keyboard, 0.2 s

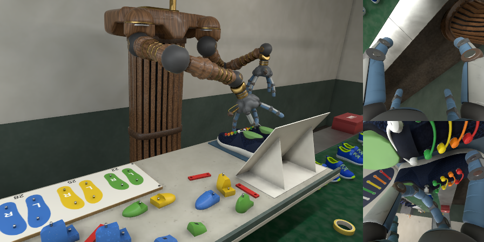R 421 424 1323, 54 84 8, 28 -27 92, 0, tips 0 -7 163, 131 0 168, -1 8 163, -131 0 169. L 560 337 1800, 0 100 0, -79 0 -62, 195, tips 0 110 179, 110 0 179, 0 -110 179, -110 0 179. Base. Camera 557, 1 31 95, 100 -4 0

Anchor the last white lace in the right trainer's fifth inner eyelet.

R> f1
